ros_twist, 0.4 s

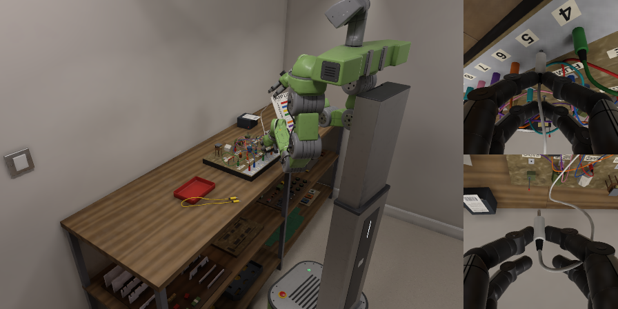R 579 -228 375, 65 17 -74, -26 97 0, 4, tips 18 -11 146, 18 9 146, -18 21 146, -18 -18 146. L 509 -111 88, 53 -31 -79, 50 87 -1, 1, tips 18 8 146, 18 -10 147, -18 -7 146, -18 4 146. Base. Camera -562 1172 921, 65 -61 -47, -69 -73 0

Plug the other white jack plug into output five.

right_twist: {linear: {x: -0.001, y: 0.001, z: 0.001}, angular: {x: 0.00, y: 0.00, z: 0.00}}
right_gripper: {position: 0.000}
right_thumb: {thumb_x: 0.000, thumb_y: 0.000, thumb_z: 0.000}
right_index: {index_x: 0.000, index_y: 0.000, index_z: 0.000}
right_middle: {middle_x: 0.000, middle_y: 0.000, middle_z: 0.000}
right_ring: {ring_x: 0.000, ring_y: 0.000, ring_z: 0.000}
left_twist: {linear: {x: -0.001, y: 0.001, z: -0.029}, angular: {x: 0.00, y: 0.00, z: 0.00}}
left_gripper: {position: 0.000}
left_thumb: {thumb_x: 0.000, thumb_y: 0.000, thumb_z: 0.000}
left_index: {index_x: 0.000, index_y: 0.000, index_z: 0.000}
left_middle: {middle_x: 0.000, middle_y: 0.000, middle_z: 0.000}
left_ring: {ring_x: 0.000, ring_y: 0.000, ring_z: 0.000}
cmd_vel: {linear: {x: 0.000, y: 0.000}, angular: {z: 0.000}}
